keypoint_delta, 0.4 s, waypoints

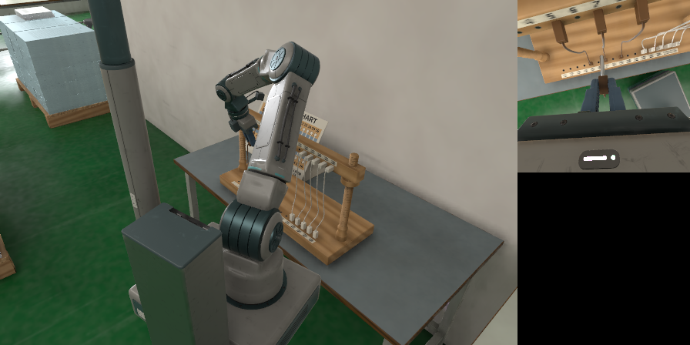R -27 639 1170, 29 94 17, 53 -1 -85, 13. Base. Camera 977, 0 55 83, 100 0 0

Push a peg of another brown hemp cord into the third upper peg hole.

R466500550501500494490500518 B500500500
